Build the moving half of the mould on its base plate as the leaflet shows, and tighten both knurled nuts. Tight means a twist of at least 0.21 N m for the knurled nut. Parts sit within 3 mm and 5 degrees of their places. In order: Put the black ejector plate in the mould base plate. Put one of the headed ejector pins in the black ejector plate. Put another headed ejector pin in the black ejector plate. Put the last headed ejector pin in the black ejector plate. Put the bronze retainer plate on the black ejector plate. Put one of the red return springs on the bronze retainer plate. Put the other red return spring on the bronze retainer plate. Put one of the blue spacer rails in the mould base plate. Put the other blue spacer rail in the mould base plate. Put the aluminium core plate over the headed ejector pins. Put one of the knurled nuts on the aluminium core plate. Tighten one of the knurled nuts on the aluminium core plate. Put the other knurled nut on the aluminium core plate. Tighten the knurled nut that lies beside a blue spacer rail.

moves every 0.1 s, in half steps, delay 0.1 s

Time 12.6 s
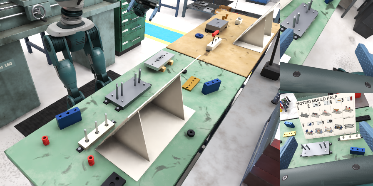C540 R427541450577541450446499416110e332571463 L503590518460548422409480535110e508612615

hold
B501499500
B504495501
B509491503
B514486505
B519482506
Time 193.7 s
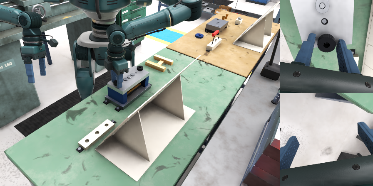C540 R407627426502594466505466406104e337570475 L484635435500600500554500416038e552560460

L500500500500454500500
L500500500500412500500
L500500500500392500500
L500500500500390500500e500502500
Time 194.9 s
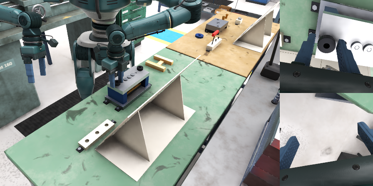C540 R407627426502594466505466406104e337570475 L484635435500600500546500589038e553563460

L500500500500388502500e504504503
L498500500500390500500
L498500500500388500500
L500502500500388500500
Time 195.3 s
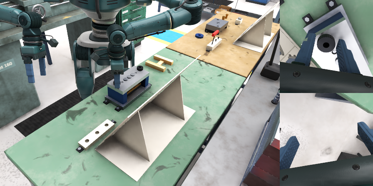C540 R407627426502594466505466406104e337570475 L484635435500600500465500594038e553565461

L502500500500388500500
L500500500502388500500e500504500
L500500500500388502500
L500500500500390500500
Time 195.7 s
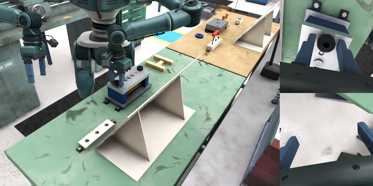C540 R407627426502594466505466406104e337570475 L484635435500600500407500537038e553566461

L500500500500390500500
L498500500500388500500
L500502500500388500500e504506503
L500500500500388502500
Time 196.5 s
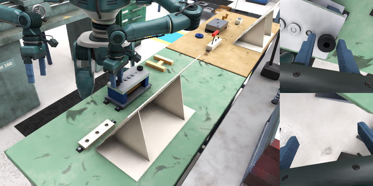C540 R407627426502594466505466406104e337570475 L484635435500600500465500406031e554571462

L500500500500496500500
L500500500500508500500
L500500500500546500500
L500500500500588500500e500488498
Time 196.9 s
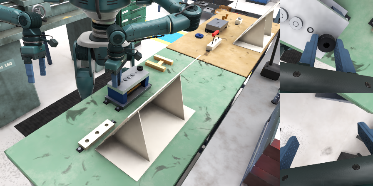C540 R407627426502594466505466406104e337570475 L484635435500600500463500407028e554570462

L500500500498608500500
L500500500498612500500
L500500500500612500500
L500500500500612500500e500486498
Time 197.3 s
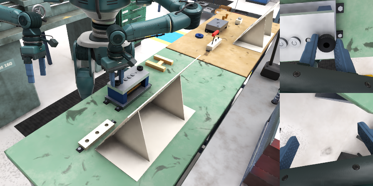C540 R407627426502594466505466406104e337570475 L484635435500600500408500461028e553568461

L500500500498610500500
L500500500498610500500
L498500500498612500500
L498500500500612500500
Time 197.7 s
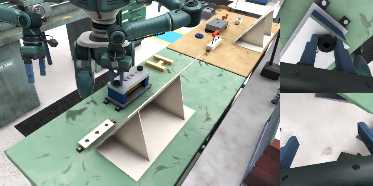C540 R407627426502594466505466406104e337570475 L484635435500600500409500540028e553566461

L498500500500612500500
L498500500498612500500e498488498
L498500500498612500500
L498500500498612500500
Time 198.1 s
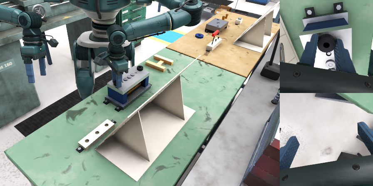C540 R407627426502594466505466406104e337570475 L484635435500600500468500595028e553564461

L498500500498612500500
L498500500498612500500
L498500500498612500500
L498500500500612500500e498488498
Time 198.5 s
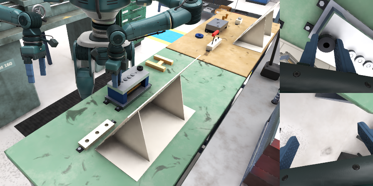C540 R407627426502594466505466406104e337570475 L484635435500600500549500587028e553563460

L498500500500612500500
L498500500498612500500
L498500500498610500500
L498500500500610500500
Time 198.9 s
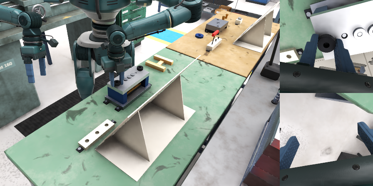C540 R407627426502594466505466406104e337570475 L484635435500600500597500523028e552561460

L498500500500612500500
L498500500500612500500e496490497
L498500500498612500500
L498500500498604500500
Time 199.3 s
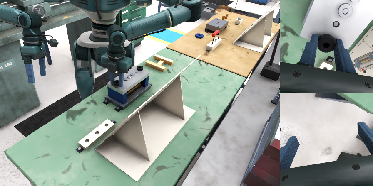C540 R407627426502594466505466406104e337570475 L484635435500600500583500444028e552560460

L498500500500566500500
L498500500500524500500
hold
hold
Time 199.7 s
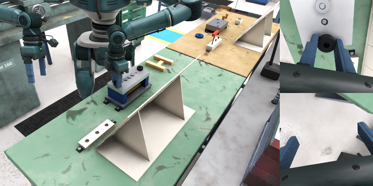C540 R407627426502594466505466406104e337570475 L484635435500600500554500416028e552560460

L500500500500500500514
L498500500500500500509
hold
L500500500
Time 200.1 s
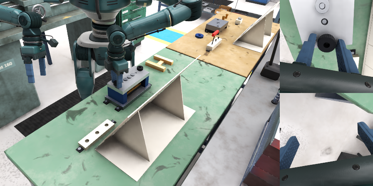C540 R407627426502594466505466406104e337570475 L483635435500600500554500416037e552560460

L502500500500474500500
L502500500500430500500
L500500500500400500500
L500500500500392500500
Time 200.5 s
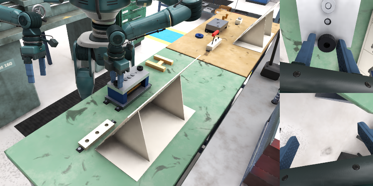C540 R407627426502594466505466406104e337570475 L484635435500600500579500438037e552561460

L500500500500390500500e500500500
L502500500500388500500
L500500500500388500500
L500502500502390502500
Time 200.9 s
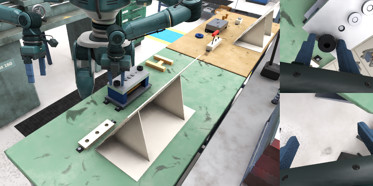C540 R407627426502594466505466406104e337570475 L484635435500600500599500516037e552562460

L500500500500390502500
L500500500500388500500e500502500
L500500500500390500500
L500500500500390500500
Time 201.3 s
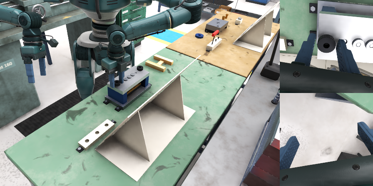C540 R407627426502594466505466406104e337570475 L484635435500600500555500583037e552563460

L500500500500388502500
L500500500500390502500
L500500500502390500500e500502500
L500500500502390500500
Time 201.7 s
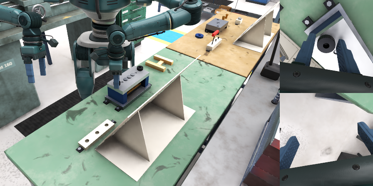C540 R407627426502594466505466406104e337570475 L484635435500600500477500597037e553564461

L500500500500390500500
L500500500500390500500
L500500500500390500500
L500500500500388500500
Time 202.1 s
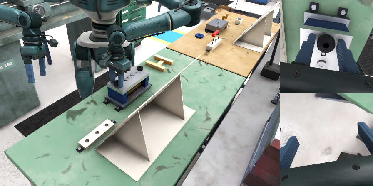C540 R407627426502594466505466406104e337570475 L484635435500600500413500549037e553566461

L500500500500388500500
L500500502500390500500e504506503
L500502502500390500500
L500500500500390500500
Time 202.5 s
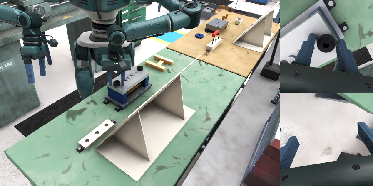C540 R407627426502594466505466406104e337570475 L484635435500600500405500469037e553568461

L500500498500390500500
L500500500500390502500e502506502
L500500500500412500478
L500500500500456500500
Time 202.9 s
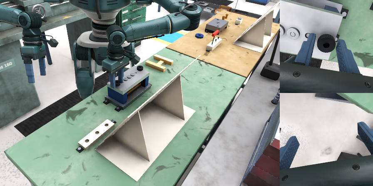C540 R407627426502594466505466406104e337570475 L484635435500600500456500410037e553570462

hold
hold
L500500500500526500500
L500500500500570500500
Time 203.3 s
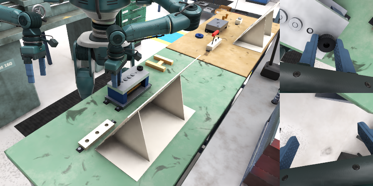C540 R407627426502594466505466406104e337570475 L484635435500600500464500407028e553570462

L500500500500600500500
L500500500500608500500
L500500500500610500500
L500500500500612500500e497482495
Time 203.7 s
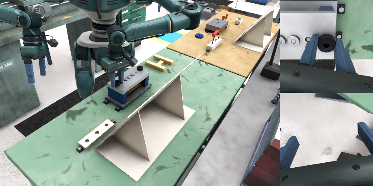C540 R407627426502594466505466406104e337570475 L484635435500600500412500453028e554569461

L500500500498610500500
L500500500498610500500
L498500500498612500500
L498500500498612498500
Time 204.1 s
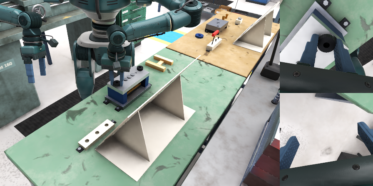C540 R407627426502594466505466406104e337570475 L484635435500600500406500533028e553566461

L498500500498610498500
L498500500500610500500
L498500500500612500500
L498500500498612500500e496490497
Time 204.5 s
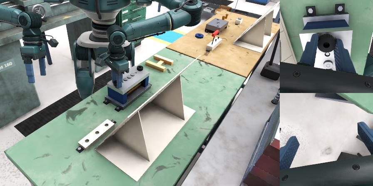C540 R407627426502594466505466406104e337570475 L484635435500600500460500592028e553565461

L498500500498612500500
L498500500498610500500
L498500500498610500500
L498500500498612500500
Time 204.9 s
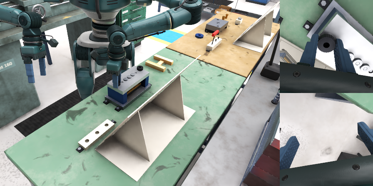C540 R407627426502594466505466406104e337570475 L484635435500600500540500592028e553563460

L498500500498612500500e496490497
L498500502498610500500
L498500502498610500500
L498500502500612500500
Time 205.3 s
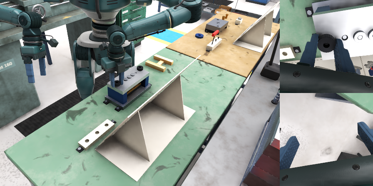C540 R407627426502594466505466406104e337570475 L484635435500600500594500533028e552562460

L498500502500612500500
L498500502500610500500
L498500502500610500500e496490497
L498500502498612500500
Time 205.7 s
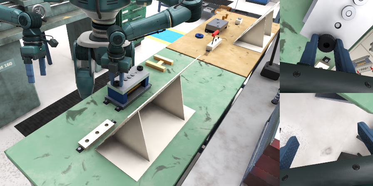C540 R407627426502594466505466406104e337570475 L484635435500600500588500452028e552560460

L500500500498586500500
L500500500500542500500
hold
hold
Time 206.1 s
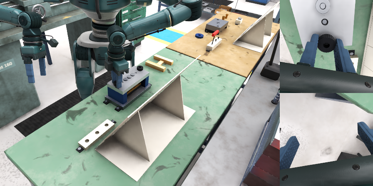C540 R407627426502594466505466406104e337570475 L484635435499600500555500416028e552560460

L500500500500500500514
L500500500500500500510
hold
hold
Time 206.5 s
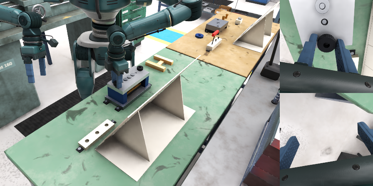C540 R407627426502594466505466406104e337570475 L484635435499600500555500416038e552560460

L500500500500492498500
L500500500500452500500
L500500500500408500500
L500500500500386500500
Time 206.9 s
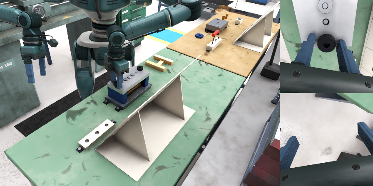C540 R407627426502594466505466406104e337570475 L484635435500600500573500432038e552561460

L500500500500382500500e500502500
L500500500500382502500
L500500500500382502500
L500500502502380500500
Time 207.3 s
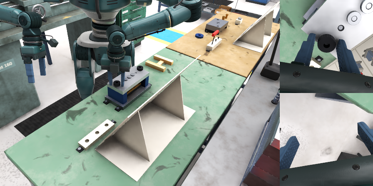C540 R407627426502594466505466406104e337570475 L484635435500600499599500513038e552562460

L500500500502380500500
L500500500500380502500e500500500
L502500500500382500500
L500500500500382500500
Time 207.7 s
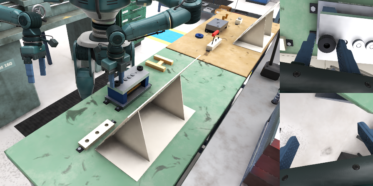C540 R407627426502594466505466406104e337571475 L484636435500600500553500585038e553563460

L498500500500382502500
L500500500500382502500
L500500500500380500500
L500500500502380500500
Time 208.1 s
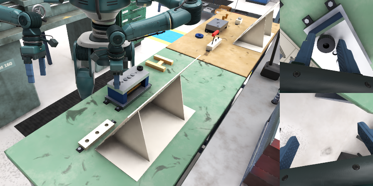C540 R407627426502594466505466406104e337570475 L484635435500600500468500595038e553565461

L500500500502382500500
L500500500500382500500e504504503
L500502500500382500500
L500500500500380500500
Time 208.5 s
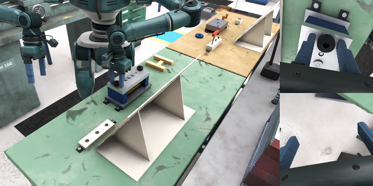C540 R407627426502594466505466406104e337570475 L484635435500600500407500536038e553567461

L500500500500380500500
L500500500500382500500
L500500500500382500500e504506503
L500500500500382502500
